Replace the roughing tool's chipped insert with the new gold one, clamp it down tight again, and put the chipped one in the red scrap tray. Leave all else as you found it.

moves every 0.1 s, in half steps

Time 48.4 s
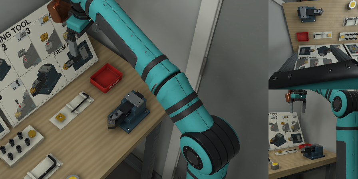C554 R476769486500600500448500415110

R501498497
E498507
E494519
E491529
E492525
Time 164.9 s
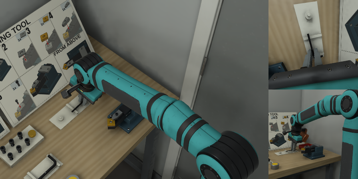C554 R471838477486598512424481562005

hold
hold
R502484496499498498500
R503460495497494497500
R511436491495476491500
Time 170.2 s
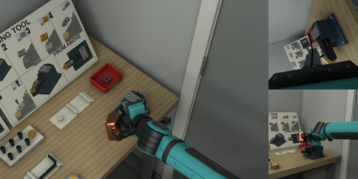C554 R509812457466547581519588457004

R506500492499532497500
R506500490501544498500
R506498489500544500500
R503500488499544502500
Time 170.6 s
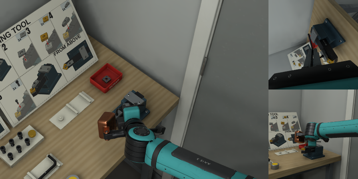C554 R510812455488547587508588453004

R502500488498544502500
R504500486500546502500
R503500486500546502500
R502500486500546502500
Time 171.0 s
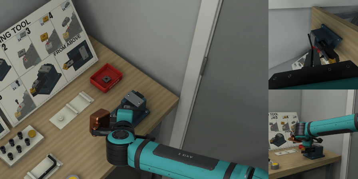C554 R510812453512547588495588454004

R499500486498546502500
R498498486498546502500
R497498486498542502500
R497498488501530502500
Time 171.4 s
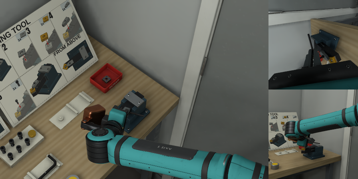C554 R510812451535547581484588456004

hold
hold
hold
R500496500498496501500
R502490504496490500500
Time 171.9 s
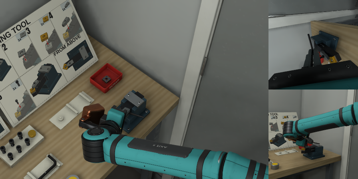C554 R510812451538547580482588457004

R501478504496490500500
R499466504496496501500
R487462513487520506500
R472468524475544513500
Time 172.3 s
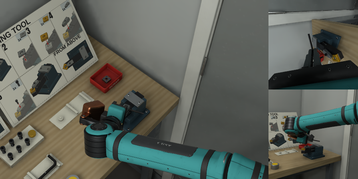C554 R510807452536550579482586453004

R452482537462570523500
R438498543455584531500
R431506548456590539500
R428510548461592546500
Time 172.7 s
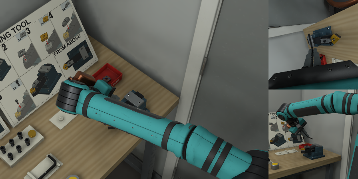C554 R499806459553574540445567450004

R427512545467592551500
R426520542475592556500
R428534539483590559500
R434548536491590562500
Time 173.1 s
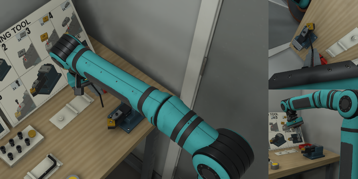C554 R486810467536593499407535485004

R442562531500590563500
R447574531509592562500
R451582530517590558500
R457582531523582552500
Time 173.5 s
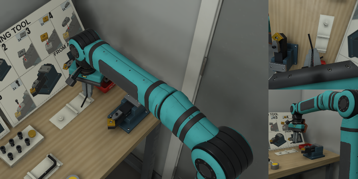C554 R476823473495600492408499540004

R470576522521558537500
R486566511515534521500
R494552502507514510500
R499536498
